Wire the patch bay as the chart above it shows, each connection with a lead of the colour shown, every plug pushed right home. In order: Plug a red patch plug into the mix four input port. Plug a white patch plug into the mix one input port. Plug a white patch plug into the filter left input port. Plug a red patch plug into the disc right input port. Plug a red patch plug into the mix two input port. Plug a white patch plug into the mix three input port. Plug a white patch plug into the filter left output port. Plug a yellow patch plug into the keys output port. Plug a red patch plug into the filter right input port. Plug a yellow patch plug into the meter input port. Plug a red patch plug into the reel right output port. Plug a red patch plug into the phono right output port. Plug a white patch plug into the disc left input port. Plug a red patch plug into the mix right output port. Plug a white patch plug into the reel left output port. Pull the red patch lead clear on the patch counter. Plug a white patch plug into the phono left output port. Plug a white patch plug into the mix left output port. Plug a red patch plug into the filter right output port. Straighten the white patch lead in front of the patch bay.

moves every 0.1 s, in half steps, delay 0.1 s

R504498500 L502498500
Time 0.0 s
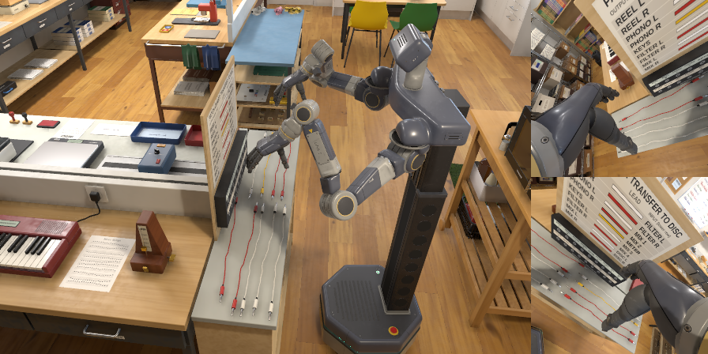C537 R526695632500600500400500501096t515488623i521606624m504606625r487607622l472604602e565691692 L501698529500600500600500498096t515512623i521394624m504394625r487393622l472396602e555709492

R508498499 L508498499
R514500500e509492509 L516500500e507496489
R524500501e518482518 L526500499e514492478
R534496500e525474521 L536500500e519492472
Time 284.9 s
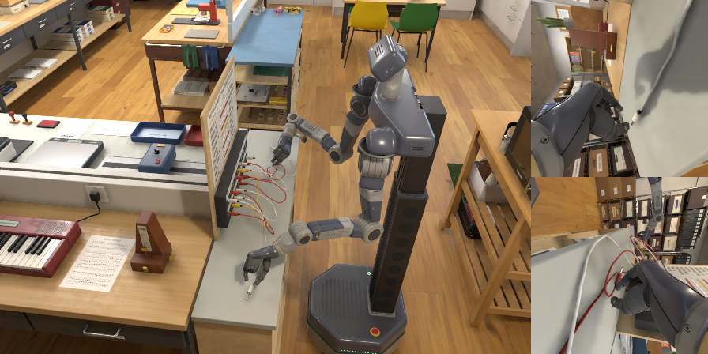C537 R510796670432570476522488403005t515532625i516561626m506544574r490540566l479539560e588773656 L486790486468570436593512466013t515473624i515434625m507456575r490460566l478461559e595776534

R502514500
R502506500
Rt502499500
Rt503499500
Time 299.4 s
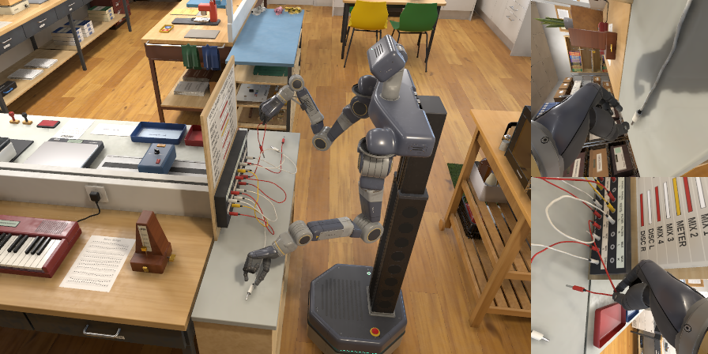C537 R499743676464587534432500427000t515542624i517551626m506545563r490543556l478542551e569761669 L486790486468570436593511466013t515473624i515434625m507456575r490460566l478461559e595776534

hold
hold
hold
hold
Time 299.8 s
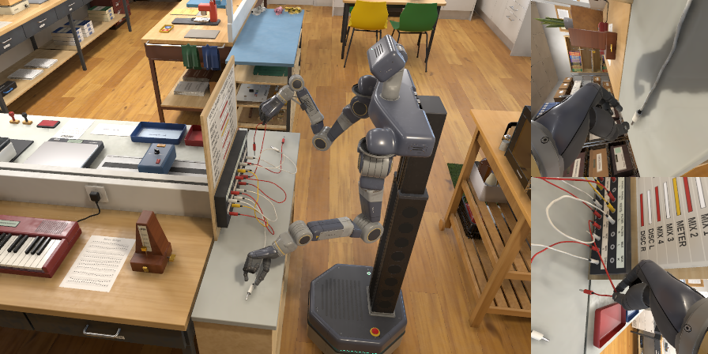C537 R499743676464587534432500427000t515542624i517551626m506545563r490543556l478542551e569761669 L486790486468570436593511466013t515473624i515434625m507456575r490460566l478461559e595776534

hold
hold
hold
hold
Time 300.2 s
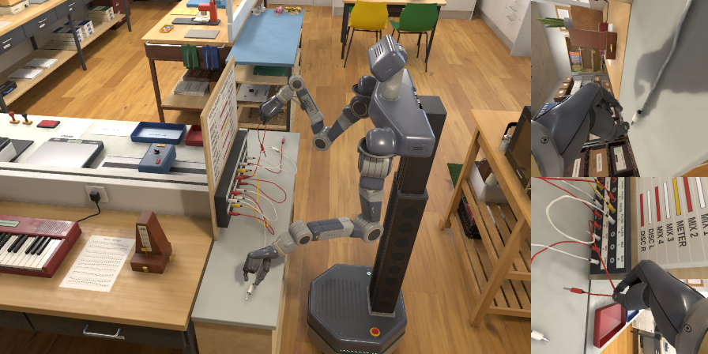C537 R499743676464587534432500427000t515542624i517551626m506545563r490543556l478542551e569761669 L486790486468570436593511466013t515473624i515434625m507456575r490460566l478461559e595776534

hold
hold
hold
hold
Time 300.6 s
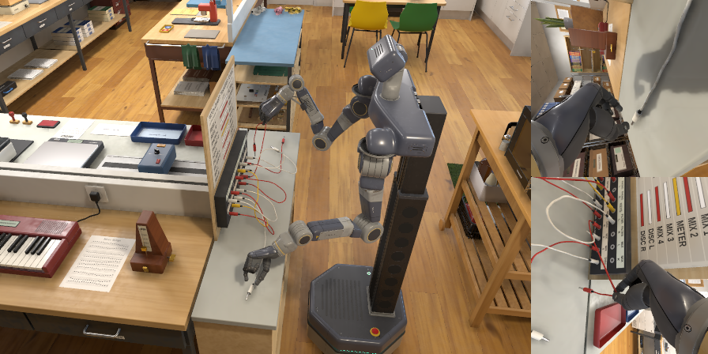C537 R499743676464587534432500427000t515542624i517551626m506545563r490543556l478542551e569761669 L486790486468570436593511466013t515473624i515434625m507456575r490460566l478461559e595776534

hold
hold
hold
hold
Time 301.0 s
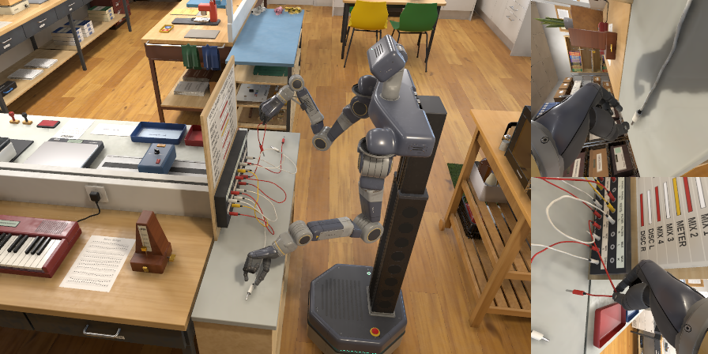C537 R499743676464587534432500427000t515542624i517551626m506545563r490543556l478542551e569761669 L486790486468570436593511466013t515473624i515434625m507456575r490460566l478461559e595776534

hold
hold
hold
hold
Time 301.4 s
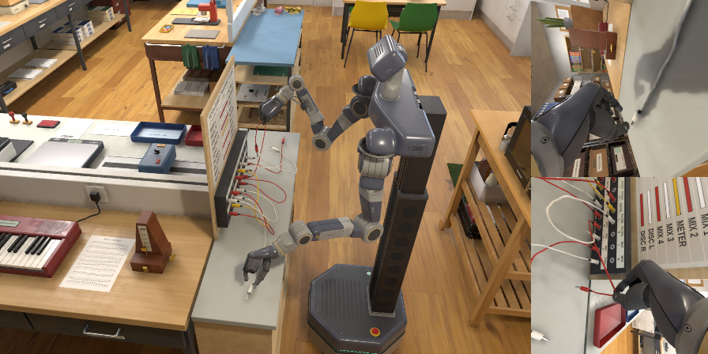C537 R499743676464587534432500427000t515541624i517551626m506545563r490543556l478542551e569761669 L486790486468570436593511466013t515473624i515434625m507456575r490460566l478461559e595776534

hold
Rt502520492
hold
hold
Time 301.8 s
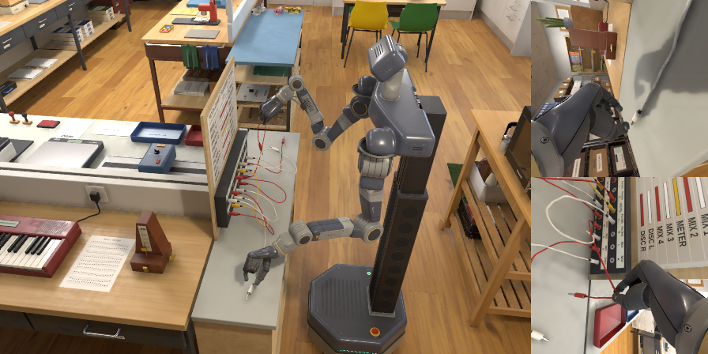C537 R499743676464587534432500427000t515540625i517551626m506545563r490543556l478542551e569761669 L486790486468570436593511466013t515473624i515434625m507456575r490460566l478461559e595776534

hold
hold
hold
hold
